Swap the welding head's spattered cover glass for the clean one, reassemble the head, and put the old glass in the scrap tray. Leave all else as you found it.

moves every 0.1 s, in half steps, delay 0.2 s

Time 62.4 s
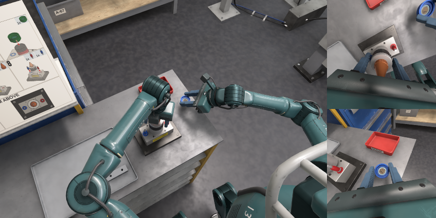C562 R524695368431565532543500590039e633680344 L498680334501600501600499491061e460631268

L500500500500382500500
L500500500500392500500e502486498
L500500500500432500500
hold
hold
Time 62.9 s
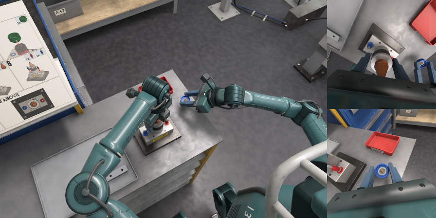C562 R524695368431565532543500590039e633680344 L498680334501600501554499584061e461629268

hold
L500500500500514500460
L500500500500532500460
L500500500500568500460
L500500500500600500490
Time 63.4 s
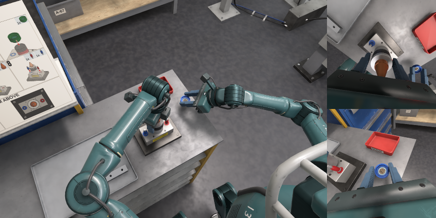C562 R524695368431565532543500590039e633680344 L498680334501600501548499587057e461628268

L500500500500614500490
L500500500500618500490
L500500500500618500500
L500500500500618500500
L500500500500618502500
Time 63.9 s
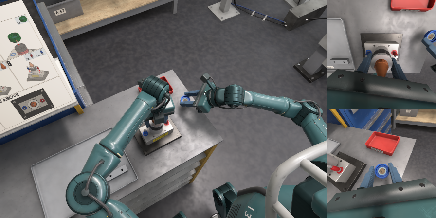C562 R524695368431565532543500590039e633680344 L498680334501600501599499517051e460631268

L500500500500618502500
L500500500500618502500
L500500500500618502500
L500500500500616502500
L500500500500616502500
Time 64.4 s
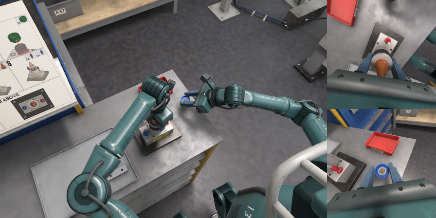C562 R524695368431565532543500590039e633680344 L498680334502600501558500419051e460634268

L500500500500618500500e500498500
L500500500500618500500
L500500500500618500500
L500500500500618500500
L500500500500618500500
